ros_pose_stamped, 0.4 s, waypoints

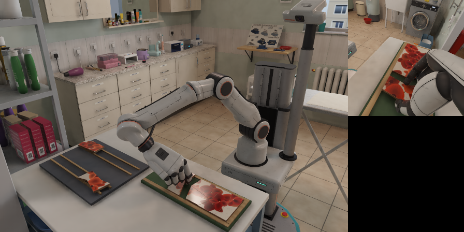R 548 -107 36, -39 4 -92, 8 100 1, 23, tips 22 36 176, 21 97 178, 9 63 89, -14 60 79, -31 59 72. Base. Camera 1244 387 686, -73 -55 -41, -59 81 -2
pose: {position: {x: 0.5485, y: -0.1069, z: 0.0359}, orientation: {x: -0.041, y: -0.979, z: -0.013, w: 0.200}}
gripper: {position: 0.0231}
thumb: {thumb_x: 0.0218, thumb_y: 0.0357, thumb_z: 0.1764}
index: {index_x: 0.0212, index_y: 0.0970, index_z: 0.1780}
middle: {middle_x: 0.0094, middle_y: 0.0634, middle_z: 0.0888}
ring: {ring_x: -0.0140, ring_y: 0.0603, ring_z: 0.0794}
little: {little_x: -0.0311, little_y: 0.0593, little_z: 0.0718}
base: {forward: 0.0000, left: 0.0000, turn_left: 0.000}

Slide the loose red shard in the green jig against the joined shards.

pose: {position: {x: 0.5485, y: -0.1073, z: 0.0352}, orientation: {x: -0.041, y: -0.979, z: -0.013, w: 0.199}}
gripper: {position: 0.0265}
thumb: {thumb_x: 0.0212, thumb_y: 0.0330, thumb_z: 0.1765}
index: {index_x: 0.0212, index_y: 0.0996, index_z: 0.1783}
middle: {middle_x: 0.0094, middle_y: 0.0627, middle_z: 0.0891}
ring: {ring_x: -0.0140, ring_y: 0.0593, ring_z: 0.0794}
little: {little_x: -0.0304, little_y: 0.0590, little_z: 0.0722}
